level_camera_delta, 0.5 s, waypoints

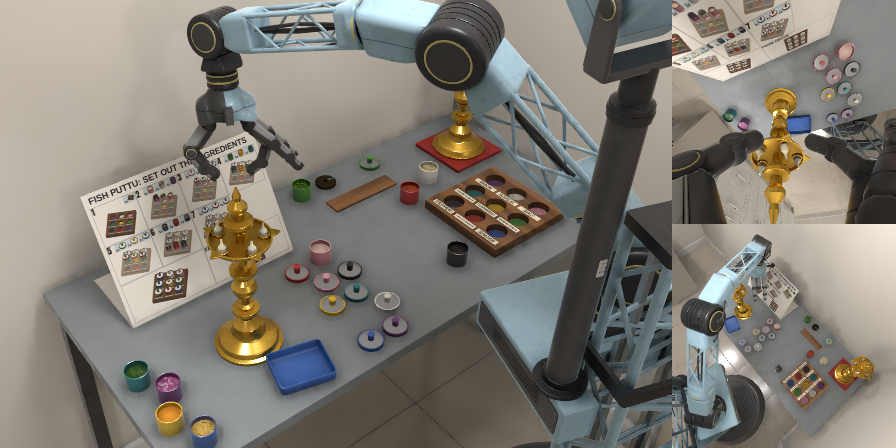R -197 938 1321, 5 98 -21, 97 0 24, 51, tips 0 -38 163, 30 125 157, 0 36 165, -30 124 157. Base. Camera 1284, 0 63 78, 100 0 0

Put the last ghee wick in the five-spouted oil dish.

R524521424507530500479t500511495i500500500m500487496r500500500 B500500500
